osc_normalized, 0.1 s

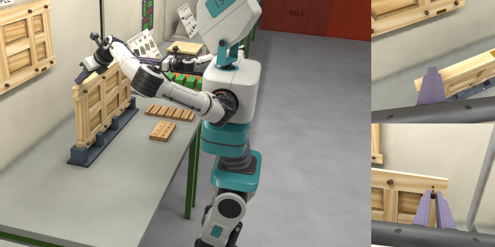R 560 -358 321, 100 -1 -2, -1 -100 0, 13. L 645 144 367, 69 -19 -70, -27 -96 0, 0. Base. Camera -90 1496 939, 18 -88 -45, -97 -23 6

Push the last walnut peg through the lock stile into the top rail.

[0.000, 0.000, 0.000, 0.000, 0.000, 0.000, 1.00, 0.000, 0.000, 0.000, 0.000, 0.000, 0.000, 1.00, 0.000, 0.000, 0.000]
